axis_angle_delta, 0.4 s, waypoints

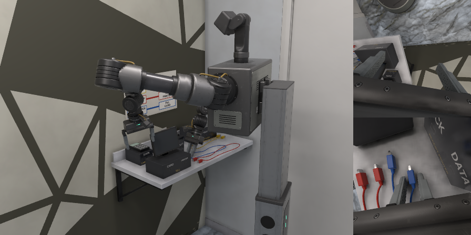R 451 -316 17, 14 41 -90, 94 -33 0, 24. L 444 214 266, 5 -24 -97, 63 76 -15, 110. Base. Camera -385 1411 784, 45 -85 -27, -89 -46 -3

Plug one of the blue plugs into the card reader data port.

right position: 0.0 -0.2 0.4; rotation: -0.90 -0.07 -0.43 0.6
left position: 0.0 0.0 0.0
base: 0.0 0.0 0.0
